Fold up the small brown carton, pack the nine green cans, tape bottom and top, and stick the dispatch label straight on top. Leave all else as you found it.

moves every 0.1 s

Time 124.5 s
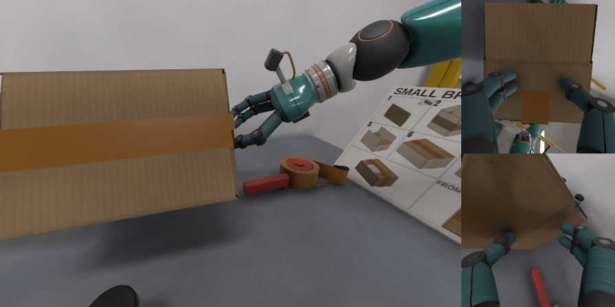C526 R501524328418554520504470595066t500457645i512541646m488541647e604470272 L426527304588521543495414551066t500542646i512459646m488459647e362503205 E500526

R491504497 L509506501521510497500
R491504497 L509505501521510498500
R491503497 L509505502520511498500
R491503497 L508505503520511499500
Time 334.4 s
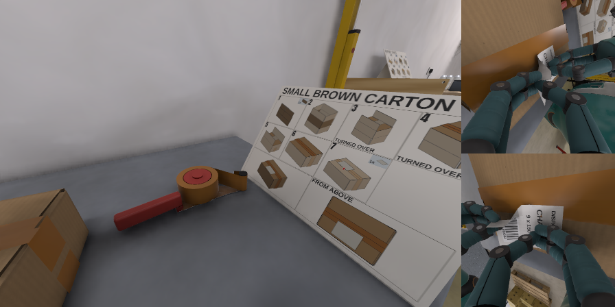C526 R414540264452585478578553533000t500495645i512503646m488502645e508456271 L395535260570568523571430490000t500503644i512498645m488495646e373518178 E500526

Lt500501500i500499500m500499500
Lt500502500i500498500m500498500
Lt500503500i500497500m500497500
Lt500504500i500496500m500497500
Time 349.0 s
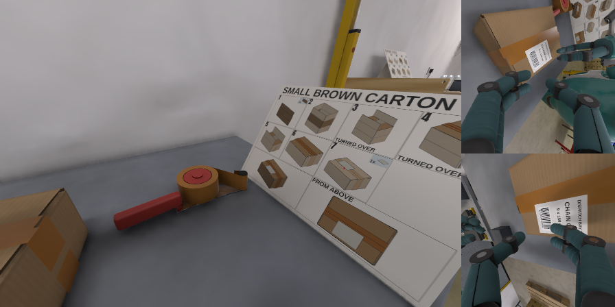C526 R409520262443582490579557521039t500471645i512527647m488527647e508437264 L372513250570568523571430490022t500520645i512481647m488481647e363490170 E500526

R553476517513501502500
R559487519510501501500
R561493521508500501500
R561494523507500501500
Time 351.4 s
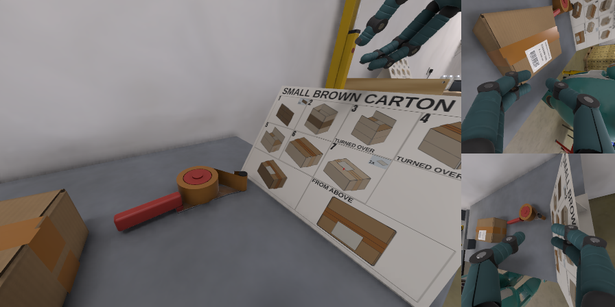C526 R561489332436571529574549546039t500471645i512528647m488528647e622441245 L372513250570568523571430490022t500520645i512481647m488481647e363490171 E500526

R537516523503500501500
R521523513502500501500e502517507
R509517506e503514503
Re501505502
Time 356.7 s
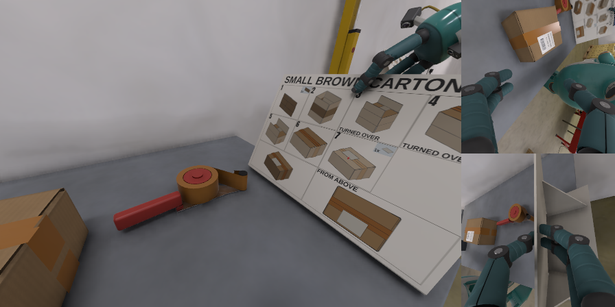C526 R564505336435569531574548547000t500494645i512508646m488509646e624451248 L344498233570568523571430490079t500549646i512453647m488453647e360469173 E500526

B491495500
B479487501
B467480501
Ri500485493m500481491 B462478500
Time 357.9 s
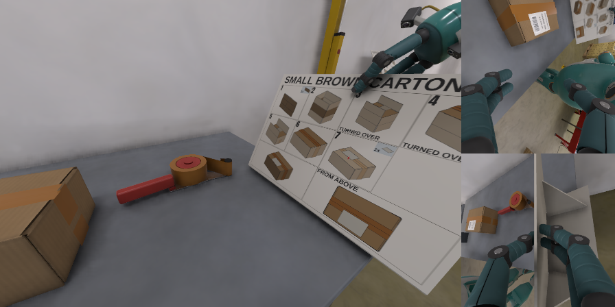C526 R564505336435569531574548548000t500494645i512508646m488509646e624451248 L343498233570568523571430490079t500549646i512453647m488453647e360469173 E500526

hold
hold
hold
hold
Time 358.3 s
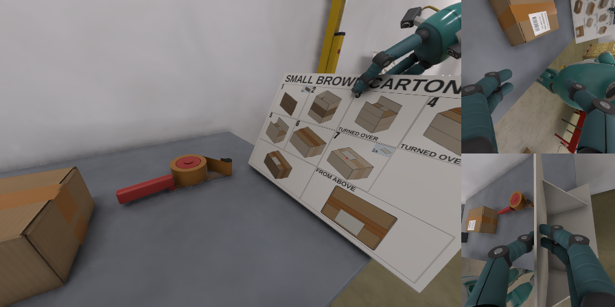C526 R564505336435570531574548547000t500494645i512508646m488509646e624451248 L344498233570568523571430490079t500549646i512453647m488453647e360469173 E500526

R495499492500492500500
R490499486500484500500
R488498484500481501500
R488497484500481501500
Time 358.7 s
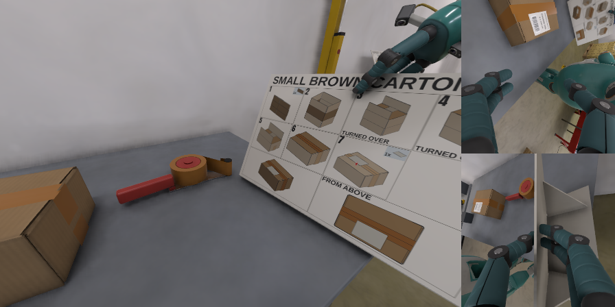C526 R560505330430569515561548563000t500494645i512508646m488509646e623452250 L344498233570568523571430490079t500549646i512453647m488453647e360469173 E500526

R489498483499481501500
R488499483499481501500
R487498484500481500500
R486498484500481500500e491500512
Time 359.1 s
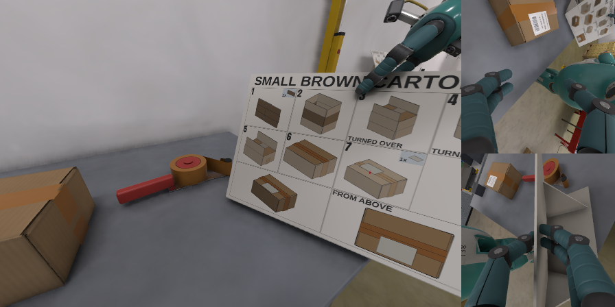C526 R555504323428569497544548576000t500494645i512508646m488509646e620454255 L344498233570568523571430490079t500549646i512453647m488453647e360469173 E500526

R485498483500481500500e490499512
R483498482499482501500e489501513
R481498482499482501500
R477500481499481500500
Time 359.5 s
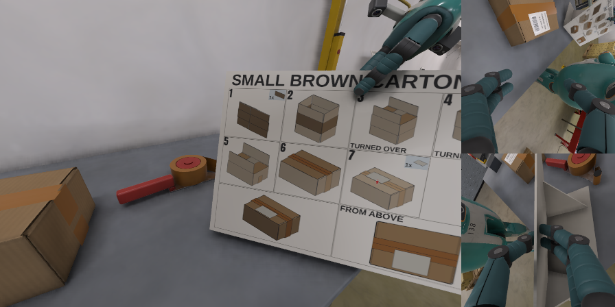C526 R546504314432569474518549585000t500494645i512508646m488509646e616455260 L344498233570568523571430490079t500549646i512453647m488453647e360469173 E500526

R472500479500481500500
R466498478500482500500
R460498477499483500500i500486494m500480490
R456499476499484501500e478498519
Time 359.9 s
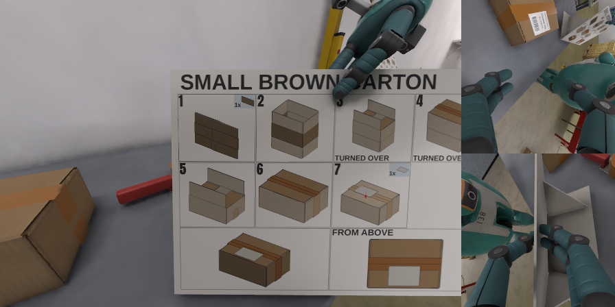C526 R530504304442569457494549587000t500494645i512508646m488509646e608456267 L343498233570568523571430490079t500549646i512453647m488453647e360469173 E500526

R454499476500486501500e475497519
R453499477500487500500e473499519
R452498478500488500500e469499519
R453501477499488500500e467501519
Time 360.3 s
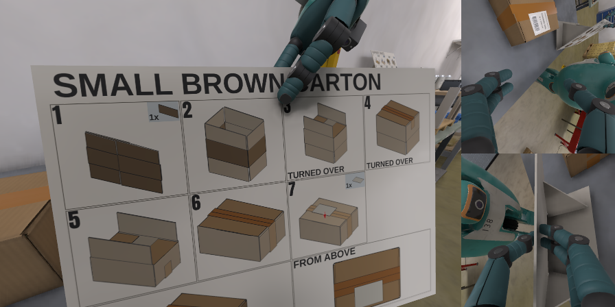C526 R510504294452569446477549584000t500494645i512508646m488509646e596455276 L344498233570568523571430490079t500549646i512453647m488453647e360469173 E500526

R453499477500489500500e466506517
R453500477500491500500e466512516
R453500477499492501500e465508514
R454500476499494501500
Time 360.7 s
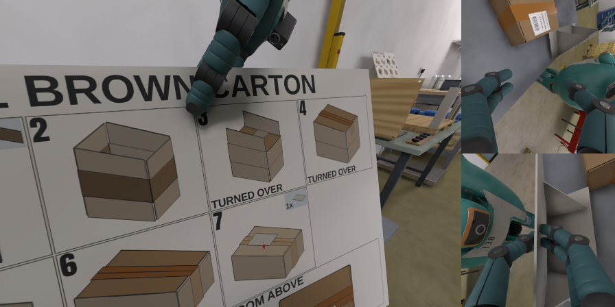C526 R489504283459569440465549580000t500494645i512508647m488508646e581458283 L343498233570568523571430490079t500549646i512453647m488453647e360469173 E500526

R454499476500495500500
R454499476500496500500
R453500475i500483492m500484492
R454499476500499500500e462507504
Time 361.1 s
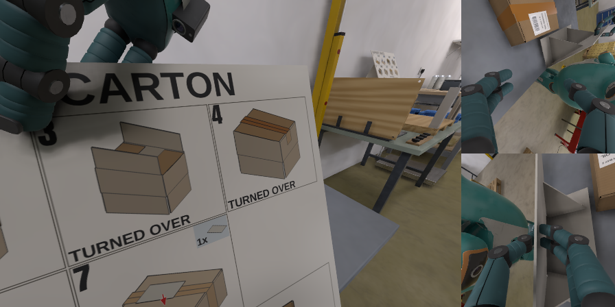C526 R468504272463569438461549578000t500494645i512508646m488508646e564458287 L344498233570568523571430490079t500549646i512453647m488453647e360469173 E500526

R454499476500498500500i500486494m500481491
R454500476500498501500
R453500476
R453502478500499500500
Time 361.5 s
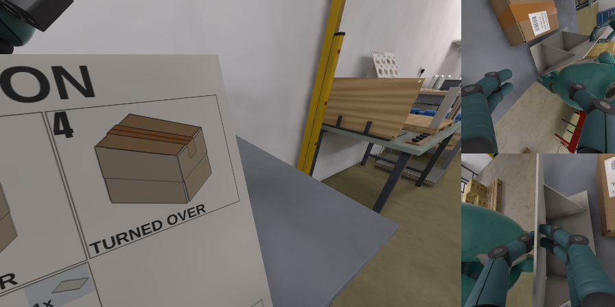C526 R450504263464569437459549577000t500494645i512508647m488508646e545461286 L344498233570568523571430490079t500549646i512453647m488453647e360469173 E500526

R452503482e451501489
R454506486e454502486
R470510494
R489514502
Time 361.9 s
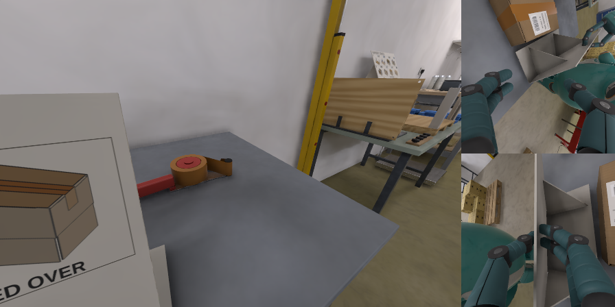C526 R432508257465569436458549576000t500494645i512508647m488508646e526463282 L344498233570568523571430490079t500549646i512453647m488453647e360469173 E500526

R499515505
R501514502
R501509500
hold
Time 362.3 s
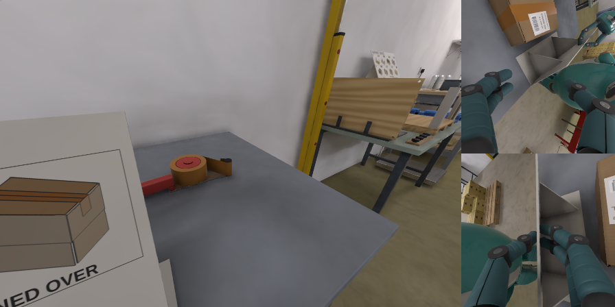C526 R432512258464568436458549576000t500494645i512508647m488507646e526466281 L344498233570568523571430490079t500549646i512453647m488453647e360469173 E500526

hold
hold
R499499501
R498495502
R496494507
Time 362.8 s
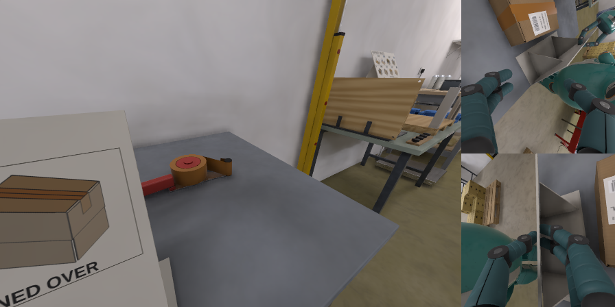C526 R431511259464569437459549577000t500494645i512508647m488508646e525466281 L344498233570568523571430490079t500549646i512453647m488453647e360469173 E500526

R495496510
R495503508
R497508505
hold
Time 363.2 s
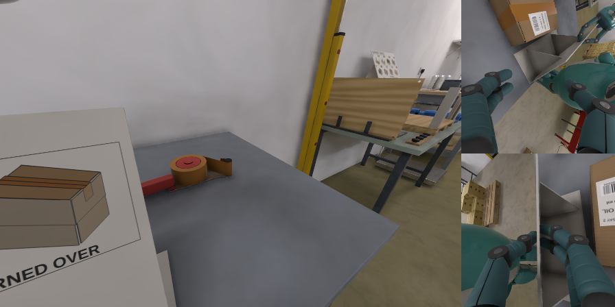C526 R429512262464568436458549576000t500494645i512508647m488507646e522467280 L344498233570568523571430490079t500549646i512453647m488453647e360469173 E500526

R500503501
hold
hold
R500500501500500500500
hold
hold
R500500500
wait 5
R500501500t500511495i500493497m500490496
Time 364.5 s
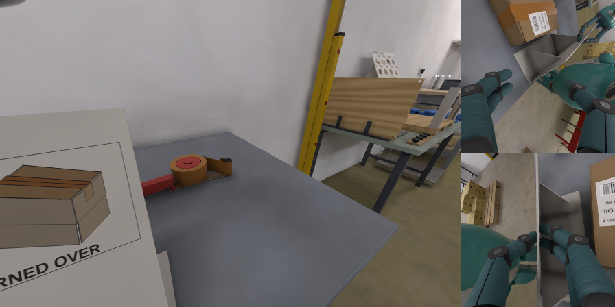C526 R429512262464568436458549576000t500493645i512508647m488507646e522467280 L344498233570568523571430490079t500549646i512453647m488453647e360469173 E500526

R500503501t500499500i500499500m500499500
Rt500499500i500501500m500501500
R500503500501500499500t500498500i500503500m500503500
Rt500498499i500505500m500504500
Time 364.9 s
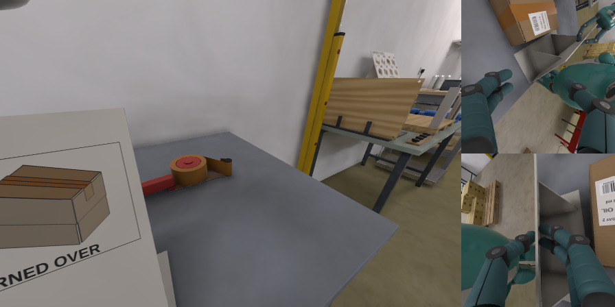C526 R429513262465569437459549577002t500490646i512510647m488509646e522467280 L344498233570568523571430490079t500549646i512453647m488453647e360469173 E500526

Rt500493499i500508500m500508500
Rt500482499i500515500m500516500
Rt500476500i500521500m500521501
Rt500474500i500523500m500524501
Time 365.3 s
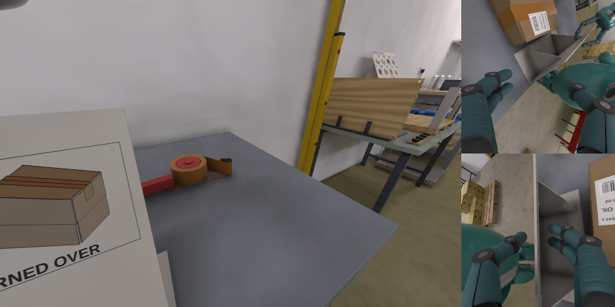C526 R429513262465569437459549577039t500470645i512527647m488526647e522467280 L344498233570568523571430490079t500549646i512453647m488453647e360469173 E500526

Rt500477500i500525499m500525500
Rt500485500
hold
Ri500504500
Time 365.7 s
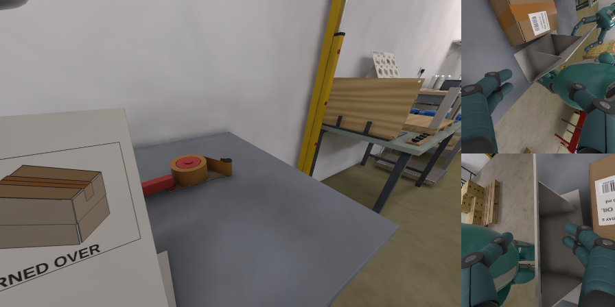C526 R429513262465569437459549577078t500452645i512547646m488547647e522467280 L344498233570568523571430490079t500549646i512453647m488453647e360469173 E500526

hold
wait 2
R499496502
R497490505
R495482508
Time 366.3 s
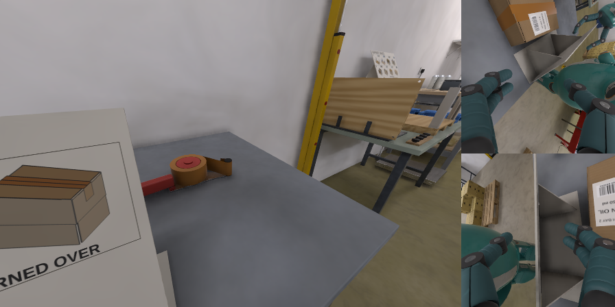C526 R428510264465569437459549577079t500451645i512548646m488547647e521466279 L344498233570568523571430490079t500549646i512453647m488453647e360469173 E500526

R493475511
R493472513e486493492
R493471513e484492490
R497465510e488484492
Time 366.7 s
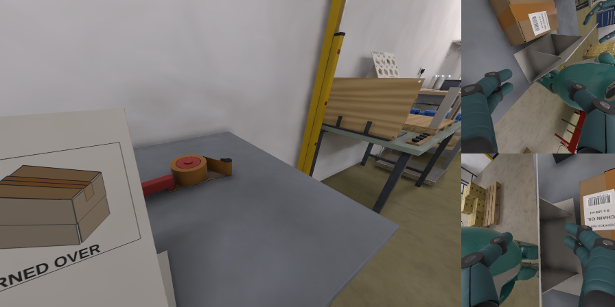C526 R426497269465569437459549577079t500451645i512548646m488547647e515463276 L344498233570568523571430490079t500549646i512453647m488453647e360469173 E500526

R504454505e499476497
R513448501e509477502
R519447500e515477505
R519453501e515478504
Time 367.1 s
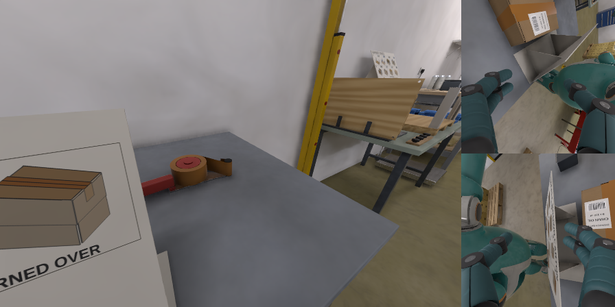C526 R432475270464569437459549577079t500451645i512548646m488547647e518452276 L343498233570568523571430490079t500549646i512453647m488453647e360469173 E500526

R515464501e510482501
R509475500e505487499
R503489499
hold
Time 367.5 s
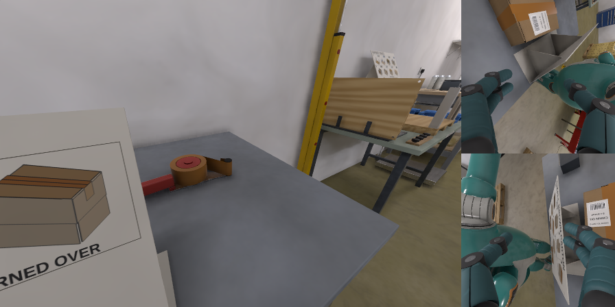C526 R435466270465569437459549577079t500451645i512548646m488547647e521446276 L343498233570568523571430490079t500549646i512453647m488453647e360469173 E500526

hold
R500500500
R500500500
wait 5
R500501501
hold
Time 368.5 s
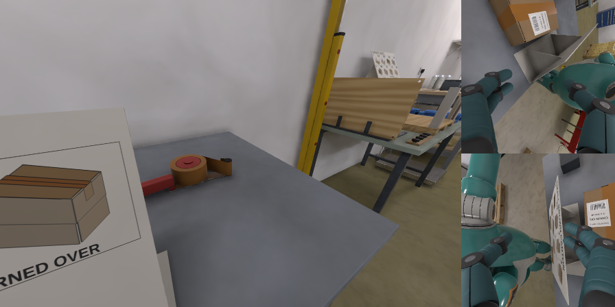C526 R435467270465569437459549577079t500451645i512548646m488547647e521447276 L344498233570568523571430490079t500549646i512453647m488453647e360469173 E500526

hold
hold
hold
hold
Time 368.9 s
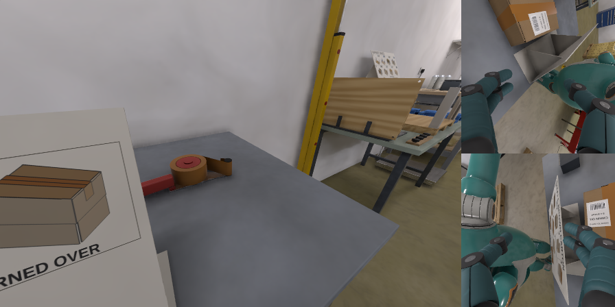C526 R435467270465569437459549577079t500451645i512548646m488547647e521447276 L344498233570568523571430490079t500549646i512453647m488453647e360469173 E500526

hold
hold
hold
hold
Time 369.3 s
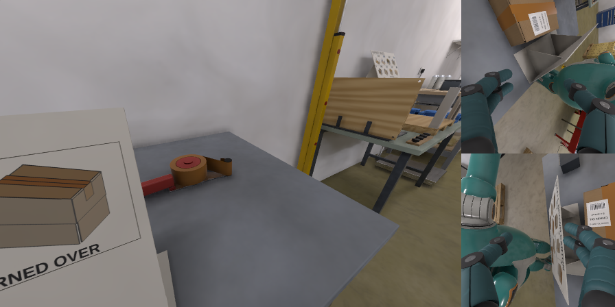C526 R435467270465569437459549577079t500451645i512548646m488547647e521447276 L344498233570568523571430490079t500549646i512453647m488453647e360469173 E500526

done
